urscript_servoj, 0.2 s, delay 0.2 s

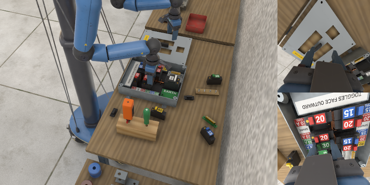R joints -8 -22 115 -1 -93 -152, 293 -190 76, 0 -1 -100, 34 94 -1, 43. L joints -16 2 101 0 -104 32, 435 116 123, 0 0 -100, 29 -96 0, 60. Torso joints 845. Base. Camera 190 -1118 1102, 2 63 -78, 100 -4 0
servoj([-0.1362, -0.3922, 2.0158, -0.0120, -1.6256, -2.6555]) # right
rq_move(138) # right
servoj([-0.2707, 0.0387, 1.7693, 0.0001, -1.8070, 0.5647]) # left
rq_move(92) # left
set_torso([0.845])
set_base([0.000, 0.000, 0.0000])

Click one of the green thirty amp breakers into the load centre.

servoj([-0.1128, -0.3966, 1.9932, -0.0009, -1.5947, -2.6781]) # right
rq_move(165) # right
servoj([-0.2731, 0.0403, 1.7678, -0.0007, -1.8076, 0.5669]) # left
set_base([0.000, 0.000, 0.0004])
